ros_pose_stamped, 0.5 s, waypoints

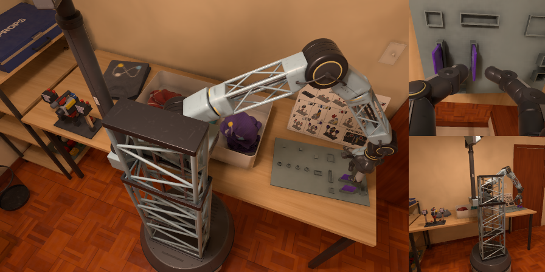R 321 -732 94, 10 1 -100, 99 13 10, 22, tips 0 -24 176, 30 124 157, 0 22 178, -30 123 159. Base. Camera -507 -310 1181, 57 22 -79, 36 -93 0
pose: {position: {x: 0.3212, y: -0.7320, z: 0.0943}, orientation: {x: 0.660, y: 0.749, z: 0.036, w: 0.033}}
gripper: {position: 0.0222}
thumb: {thumb_x: 0.0000, thumb_y: -0.0238, thumb_z: 0.1761}
index: {index_x: 0.0303, index_y: 0.1244, index_z: 0.1573}
middle: {middle_x: 0.0000, middle_y: 0.0217, middle_z: 0.1781}
ring: {ring_x: -0.0303, ring_y: 0.1227, ring_z: 0.1588}
base: {forward: 0.0000, left: 0.0000, turn_left: 0.000}

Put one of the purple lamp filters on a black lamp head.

pose: {position: {x: 0.3187, y: -0.7334, z: 0.0766}, orientation: {x: 0.660, y: 0.749, z: 0.036, w: 0.028}}
gripper: {position: 0.0159}
thumb: {thumb_x: 0.0000, thumb_y: -0.0207, thumb_z: 0.1761}
index: {index_x: 0.0303, index_y: 0.1244, index_z: 0.1562}
middle: {middle_x: 0.0000, middle_y: 0.0188, middle_z: 0.1777}
ring: {ring_x: -0.0303, ring_y: 0.1236, ring_z: 0.1579}
base: {forward: 0.0000, left: 0.0001, turn_left: 0.000}
